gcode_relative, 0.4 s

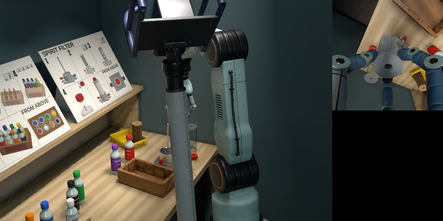R 363 -62 253, -1 0 -100, 83 55 0, 35, tips 0 -25 146, 23 13 146, -21 13 146. Base. Camera -851 728 871, 79 -47 -38, -52 -86 -1

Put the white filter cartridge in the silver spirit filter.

G91 G1 X72.1 Y-4.9 Z28.5 A0.0 B0.0 C0.0 S20.1
